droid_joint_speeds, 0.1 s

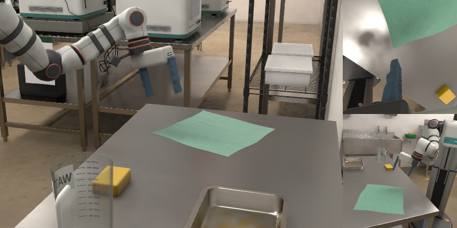R joints 33 -14 84 -30 -110 -27, 495 -205 118, 11 -27 -96, 35 -89 30, 96. Torso joints 847. Camera -110 -1406 523, 46 82 -33, 87 -49 0

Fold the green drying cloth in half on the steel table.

[0.01, 0.00, -0.02, 0.00, 0.01, 0.01, 0.00, -0.090]
